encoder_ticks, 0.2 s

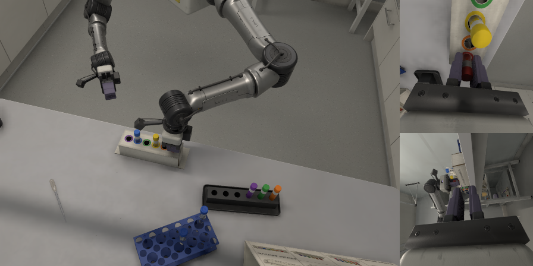R joints 31 11 -66 91 48 -5 75, 464 173 -2, 40 92 -1, 0 -1 -100, 13. L joints 63 79 -67 97 84 -86 -36, 453 531 81, 0 0 -100, -80 -60 0, 17. Torso joints 206. Base. Camera 818 959 937, -43 -39 -81, -75 66 8
2398,2169,1293,3086,2590,1990,2898,13,2760,2947,1280,3152,3007,1068,1638,17,206,0,0,2048

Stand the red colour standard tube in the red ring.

2398,2169,1294,3087,2590,1990,2897,13,2758,2947,1279,3152,3005,1070,1639,32,206,0,0,2048
